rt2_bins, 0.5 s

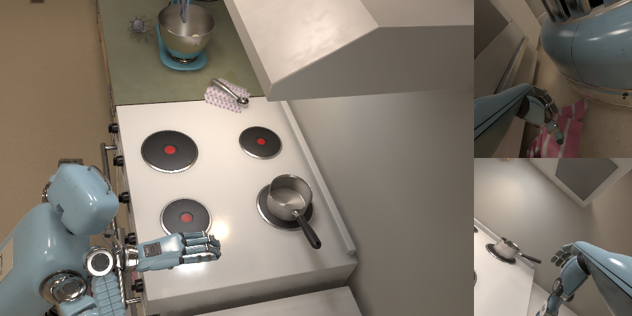R 519 -231 1058, 53 0 -85, 85 0 53, 108, tips 16 23 126, 25 155 127, 7 155 127, -11 156 122, -28 156 103. L 232 250 133, -15 30 -94, -41 85 34, 47, tips 16 -57 128, 25 -121 127, 7 -121 127, -11 -122 123, -28 -124 107. Camera 283 -840 2183, 29 60 -74, 95 -26 16

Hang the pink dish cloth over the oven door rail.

0 128 128 128 128 128 128 0 128 128 128 128 128 128 128 128 128 128 128 128 128 128 128 129 131 114 124 127 82 143 128 128 128 128 128 128 128 128 128 128 128 128 128 128 128
